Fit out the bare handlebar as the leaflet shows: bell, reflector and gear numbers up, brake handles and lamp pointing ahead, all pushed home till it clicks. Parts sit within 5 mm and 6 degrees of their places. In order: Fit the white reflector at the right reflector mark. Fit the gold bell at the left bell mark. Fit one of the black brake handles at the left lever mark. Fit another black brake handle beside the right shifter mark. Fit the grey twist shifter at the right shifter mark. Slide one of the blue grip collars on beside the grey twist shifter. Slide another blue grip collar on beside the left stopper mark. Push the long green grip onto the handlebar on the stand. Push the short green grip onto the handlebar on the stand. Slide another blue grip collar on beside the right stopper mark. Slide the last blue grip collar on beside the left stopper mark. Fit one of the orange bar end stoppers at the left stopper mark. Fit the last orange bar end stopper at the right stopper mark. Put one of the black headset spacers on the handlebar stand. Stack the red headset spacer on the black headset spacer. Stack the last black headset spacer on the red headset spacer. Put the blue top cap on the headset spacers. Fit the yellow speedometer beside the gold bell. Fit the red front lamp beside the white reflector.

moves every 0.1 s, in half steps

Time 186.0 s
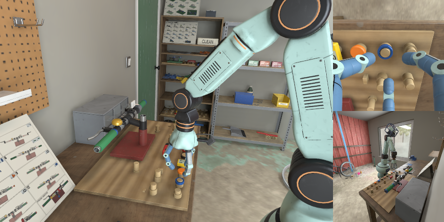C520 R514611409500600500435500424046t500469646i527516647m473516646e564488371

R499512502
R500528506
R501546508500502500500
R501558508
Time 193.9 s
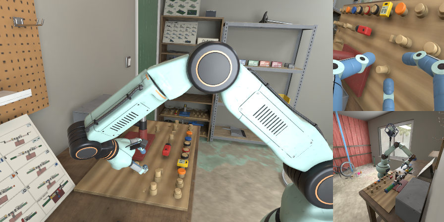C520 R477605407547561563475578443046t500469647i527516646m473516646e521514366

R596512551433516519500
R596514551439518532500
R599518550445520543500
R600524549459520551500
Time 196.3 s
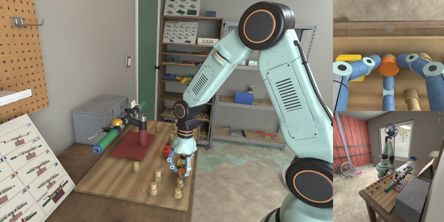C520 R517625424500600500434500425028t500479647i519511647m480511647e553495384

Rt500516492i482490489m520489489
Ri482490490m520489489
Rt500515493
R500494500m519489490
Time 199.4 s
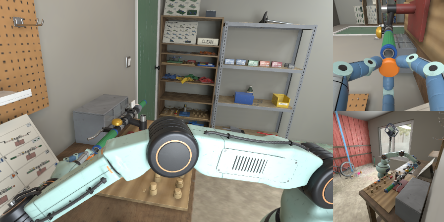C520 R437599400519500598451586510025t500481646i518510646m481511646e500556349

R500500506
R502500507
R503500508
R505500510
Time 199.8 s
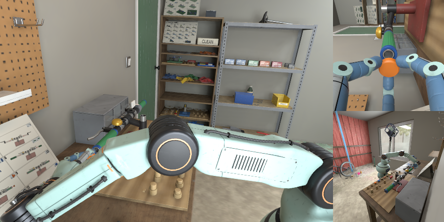C520 R437599401519500598451587510025t500481646i518510646m481511646e500556349

R505498512
R504498511
R505500510
R503502508
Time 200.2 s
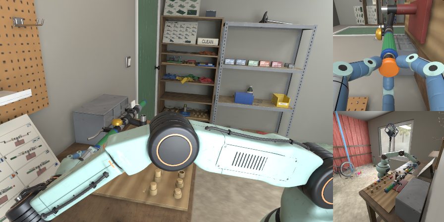C520 R438599403519500598451586510025t500481646i518510646m481511646e500554351

R502500510
R502500510
R502500510
R502500510i475487485
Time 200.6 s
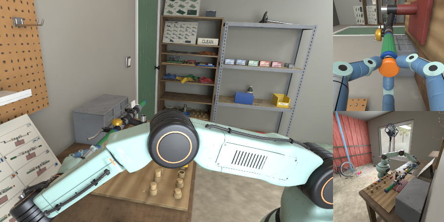C520 R439599405519500598451587510025t500481646i518510646m482511646e500553352

R502500510t500517492i478489487m523487486
R501500508t500515493i480490489m521488488
Rt500514494m520489489
R500500503
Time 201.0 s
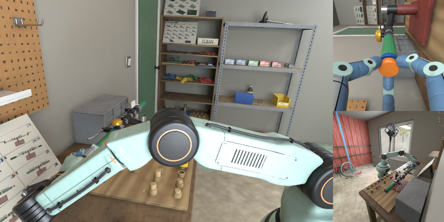C520 R439599407519500598451587510025t500481646i518511646m481511646e500553353

hold
R500500500
hold
R500500500t500518491i476488486m524487485
R500500506t500519490i475488485m525486484
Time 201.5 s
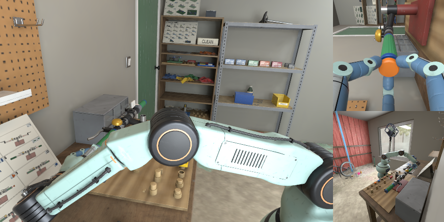C520 R439599407519500598451587510025t500481646i518511646m481510646e500552353

R502500510
R502500513i475487485
R501500514m526486484
R503500518t500520490i474486483m527485483
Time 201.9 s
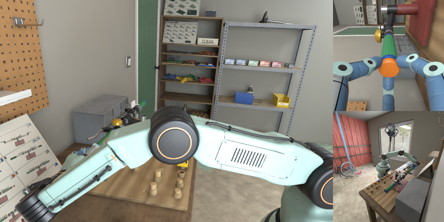C520 R439599408519500598451586510025t500481646i518511646m482510646e500552354

R503500521t500522488i471485480m529484480
R505500522t500524487i468483478m532482478
R505500522t500524486
Rt500525486i469482479m531482478
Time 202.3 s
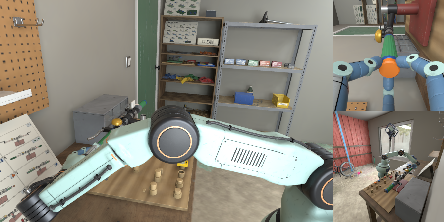C520 R439599409519500598451586510024t500481646i518511645m482510646e501551354

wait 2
R503502518t500513494i483490491m517490491
R503502515t500500499i499500500m501500500
R502500510t500498500i502501500m499501500
R500500503t500496500i503502500m497502500
R498500493t500491500i507504500m493504500
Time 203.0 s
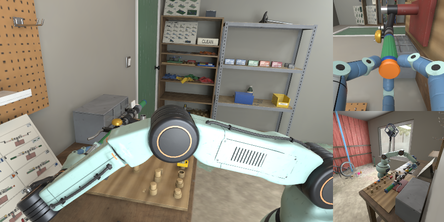C520 R440599410519500598451586510030t500478646i521512646m480512646e500551354

R498500477t500489500i508505500m492505500
R499500452492498503500t500493501i505503501m494503501
R506502429481496510500m498501501
R525500403463498521500
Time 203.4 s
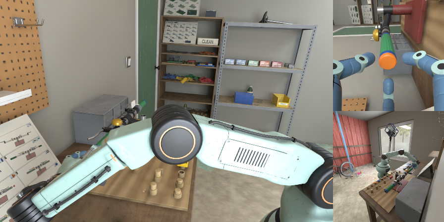C520 R439599402518505598449586506046t500469646i527516646m473516646e502548349

R543498385448500530500
R560496380439506535500
R572496382431512538500
R582494389431520538500
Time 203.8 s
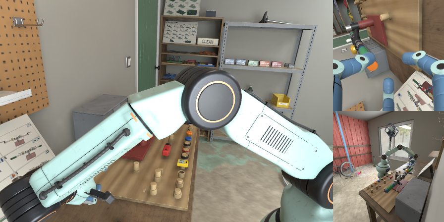C520 R449600377513544589430568477046t500469647i527516647m473515647e515524342

R591496394433528538500
R594500402436536535500
R602502405437542533500
R604510410440548530500
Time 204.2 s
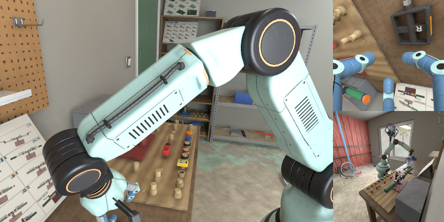C520 R472601351509586550408526472046t500469647i527516647m473515647e536502346

R602518414441550526500
R598528416446552523500
R589534421452554519500
R565530440463542513500
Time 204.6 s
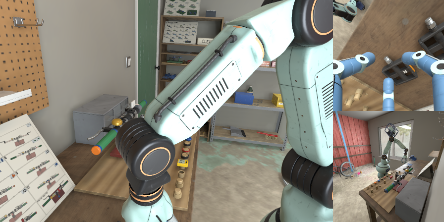C520 R491606333504599516400504500046t500469647i527516647m473515647e554491351

R541522461474528506500
R520514480485514503500
hold
hold
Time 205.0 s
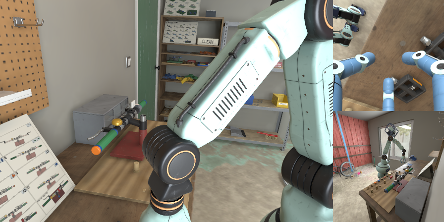C520 R499610325500600500402500517046t500469647i527516647m473515647e557489353

hold
hold
B500498500
B500496500
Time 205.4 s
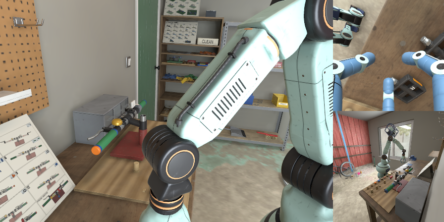C520 R499610325500600500402500517046t500469647i527516647m473515647e557489353

B500494500
B500493500
B500491500
B500489500
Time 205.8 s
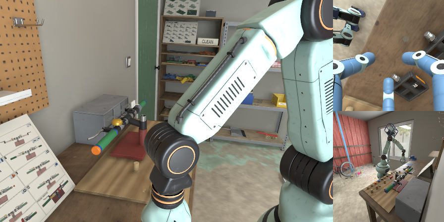C520 R499610329500600500402500517046t500469647i527516647m473515647e558489356

B500487500
B500485499
B500483499
B500482500
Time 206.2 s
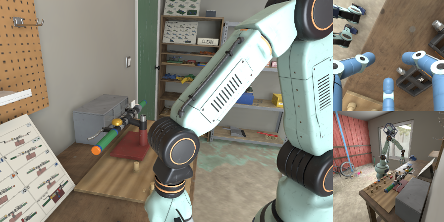C520 R500610336500600500402500518046t500469647i527516647m473515647e559489363

B500480500
B500478500
B500477499
B500476499
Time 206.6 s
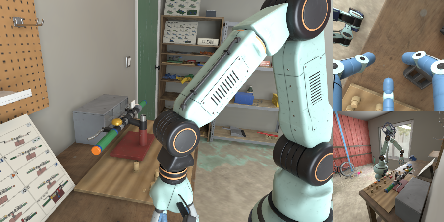C520 R502610346500600500402500518046t500469647i527516647m473515647e561489372

B500474500
B500472500
B500471499
B500470499
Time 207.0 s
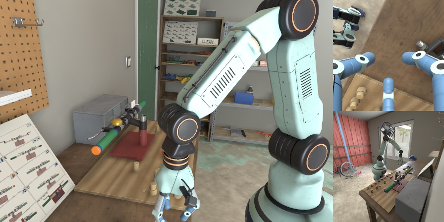C520 R504610358500600500402500518046t500469647i527516647m473515647e563489384

B500469500
B500467500
B499466499
B499465499
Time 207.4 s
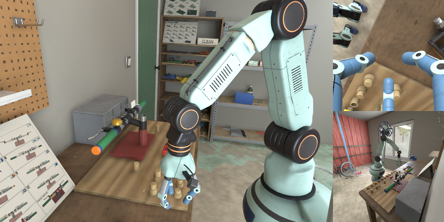C520 R507610371500600500402500518046t500469647i527516647m473515647e566489398

B500465499
B500464500
R500500500 B500463500
B500462499
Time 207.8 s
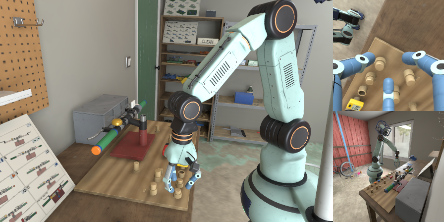C520 R510610386500600500402500518046t500469647i527516647m473515647e569489414

B500461499
B500461499
B500460499
B500460499
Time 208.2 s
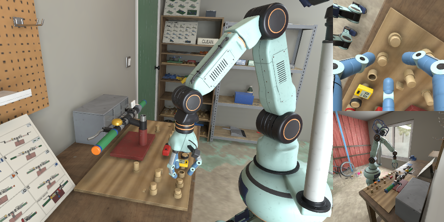C520 R513610406500600500402500518046t500469647i527516647m473515647e572489431

B500460500
B500460500
B500459499
B500459499
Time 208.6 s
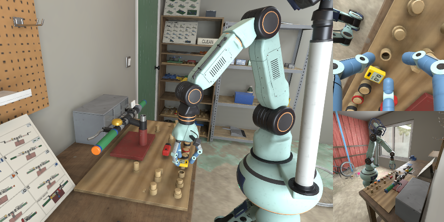C520 R517610424500600500402500519046t500469647i527516647m473515647e575489448

B500460499
B500460499
B500460499
B500461500
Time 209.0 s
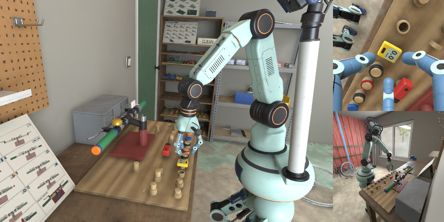C520 R520610439500600500402500519046t500469647i527516647m473515647e579489466

B500461500
B499462499
B499462499
B500462499
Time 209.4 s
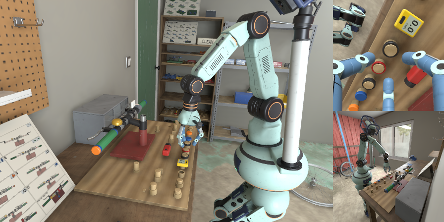C520 R524610458500600500402500519046t500469647i527516647m473515647e582489482

B500463500
B500464500
B500466499
B500467499
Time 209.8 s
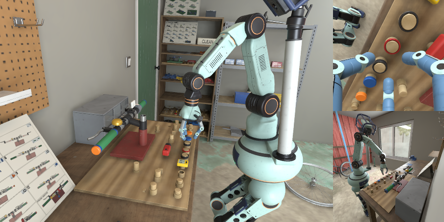C520 R526610473500600500402500519046t500469647i527516647m473515647e585489498

B500467499
B500469500
B500470500
B500471499
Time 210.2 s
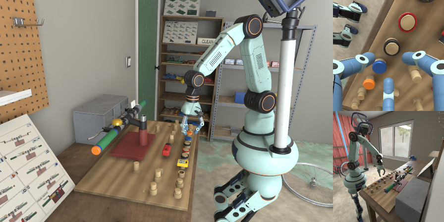C520 R529610487500600500402500519046t500469647i527516647m473515647e588489512

B500473499
B500474500
B500476500
B500477499
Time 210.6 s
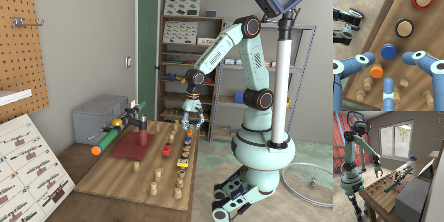C520 R531610497500600500402500519046t500469647i527516647m473515647e590489523

B500479499
B500480500
B500482500
B500484500
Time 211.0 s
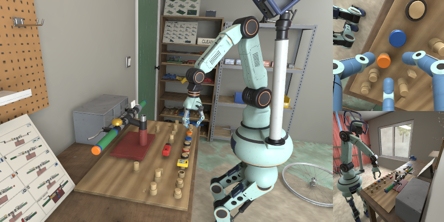C520 R533610505500600500402500520046t500469647i527516647m473515647e592489532

B500486500
B500487500
B500489500
B500491500
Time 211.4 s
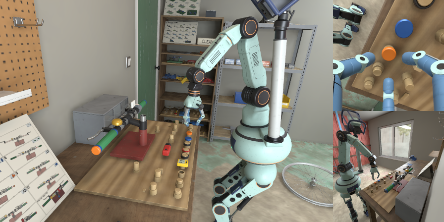C520 R534610511500600500402500520046t500469647i527516647m473515647e593489537

B500493500
B500495499
B500496499
hold
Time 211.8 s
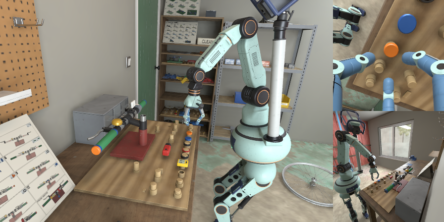C520 R534610513500600500402500520046t500469647i527516647m473515647e594489540

hold
hold
R498514499
R497528497
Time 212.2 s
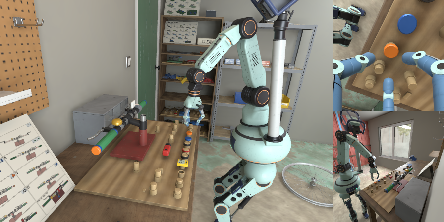C520 R534612513500600500402500520046t500469647i527516647m473515647e593490540

R495546496500498500500
R494556492
R495552493500498500500
R497538497t500505500i495497500m505497500
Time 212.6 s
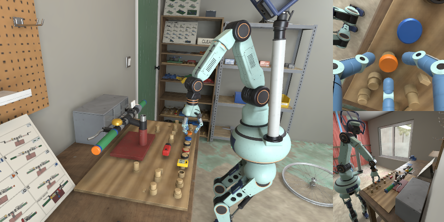C520 R533623512501600500402501518046t500469647i527516647m473515647e585494536

R500522500
R502510501t500505500i495497500m505497500
R500504500t500505500i495497500m505497500
Rt500505500i495497500m505497500
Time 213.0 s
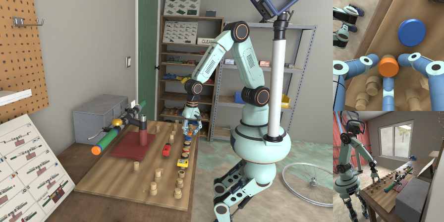C520 R533625512500600500402500518032t500476647i521512647m479512647e583495536

R500500500t500505500i495497500m505497500
Rt500502500i495497500m501499499
Rt500504498i495497497m506496497
Rt500512495i485492492m516491492
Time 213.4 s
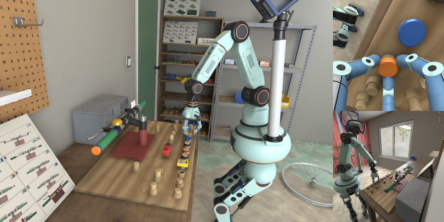C520 R533625512500600500402500518027t500478647i518510647m481511647e583495536

Rt500515493i481489489m521488489
Ri482490490
hold
Rm519489490
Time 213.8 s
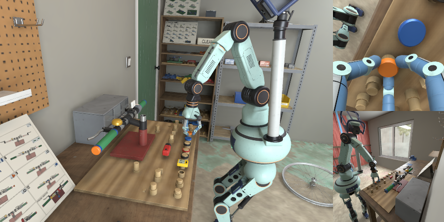C520 R533625512500600500402500518025t500479646i517510646m482511647e583495536

R500494500
R500486500
R499476502
R494466508497504495500
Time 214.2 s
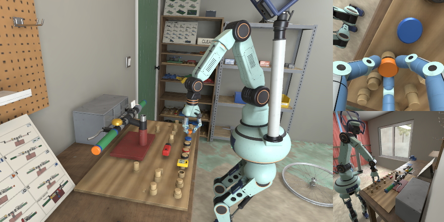C520 R533622512500600500402500518025t500479646i517510646m482511647e585494536

R474454525489512482500
R455450543481520470500
R438450560465524464500t500516493i480489489m521487488
R426454574452526464500t500518492i478488487m523485486
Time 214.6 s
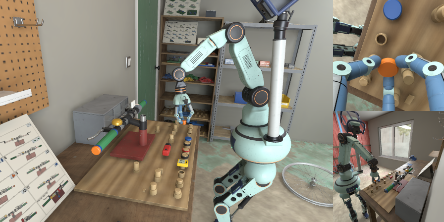C520 R523610522520595478409527531025t500479646i517510646m482511647e580496543

R420462587440524472500t500520490i476487485m525484484
R421470590432520484500
R421478590429516500500
R422486588429516513500
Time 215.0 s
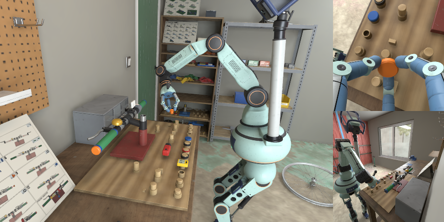C520 R505603540521570432415548523025t500479646i517510646m482511647e564509560

R419492586432516524500
R414496585435514534500
R412500578438514542500
R409500570443514548500
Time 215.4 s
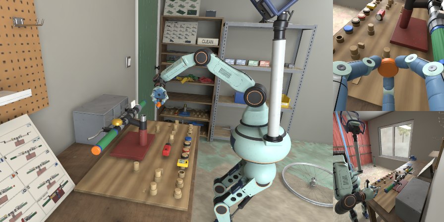C520 R486600557499533406406532512025t500479646i517510646m482511647e553530579

R405498556449516551500
R410498541457516550500
R430498524468512541500
R456498512479510527500
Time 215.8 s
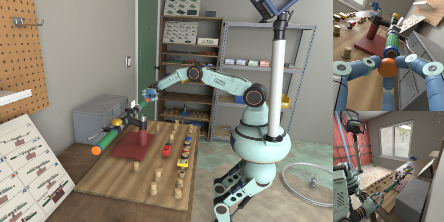C520 R470599565485506401401505515025t500479646i517510646m482511647e546556588

R477500502488506514500
R493502499
Rt500517492i479489488m522485486
Rt500514494i483491491m518487490
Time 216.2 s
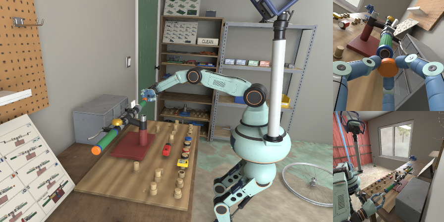C520 R467598565483500401401500517025t500479646i517510646m482511647e546560588

hold
R500500497
R501500496
R501500493
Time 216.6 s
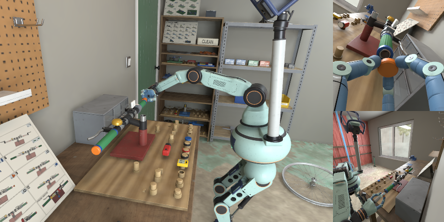C520 R467598565482500402402500518025t500479646i517510646m481510647e546560588

R501502490
R502502488
R502500488
R502498488
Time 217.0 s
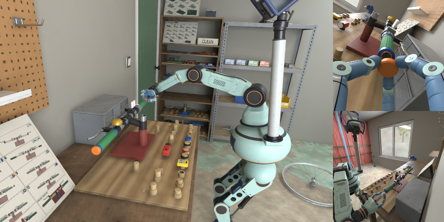C520 R467599562482500402402500518025t500479646i517510646m481510647e545558587

R503500490503500500500
R502500488
R502500488
R499500489
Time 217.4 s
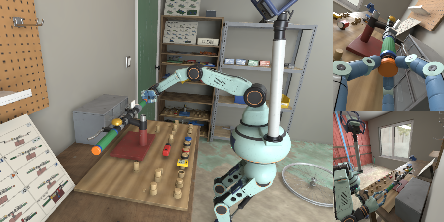C520 R468599560482501402402500518025t500479646i517510646m481510647e545555586

R498500490
R498500490
R499500489
R498500490
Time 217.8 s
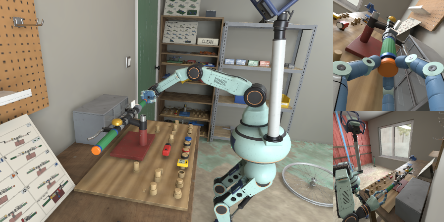C520 R467599557482501402402500518025t500479646i517510646m481510647e545554585

R498500493
hold
hold
hold
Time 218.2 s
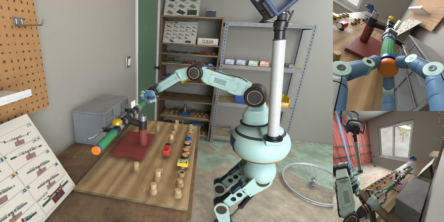C520 R467599557482501402402500518025t500479646i517510646m481510647e545554584

R500500497t500517492i481489490m521486488
R500500494t500518491i479488488m523485486
R498500490t500519490m524485485
R496500486
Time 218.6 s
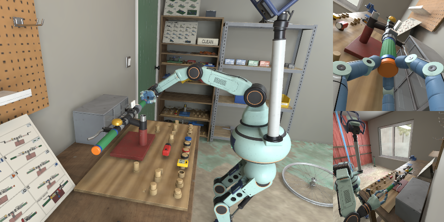C520 R467599556482501402402500518025t500479646i517510646m482510647e545554584

R496500483
R497500479t500521489i476486485m526483483
R495500478t500523488i473485483m529482480
R495500475t500525486i470482478m532482477
